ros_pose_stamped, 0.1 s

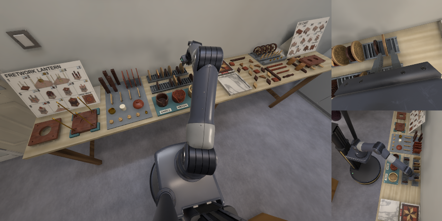R 771 -178 930, 53 0 -85, 15 -98 9, 24. Base. Head -12 57. Camera 10 139 1486, 53 -11 -84, -20 -98 0
pose: {position: {x: 0.7705, y: -0.1776, z: 0.9302}, orientation: {x: 0.957, y: 0.086, z: 0.276, w: 0.024}}
gripper: {position: 0.0239}
base: {forward: 0.0000, left: 0.0000, turn_left: 0.000}
head: {pan: -0.202, tilt: 1.001}

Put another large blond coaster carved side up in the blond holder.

pose: {position: {x: 0.7809, y: -0.1772, z: 0.9190}, orientation: {x: 0.959, y: 0.063, z: 0.276, w: -0.009}}
base: {forward: 0.0001, left: 0.0000, turn_left: 0.000}
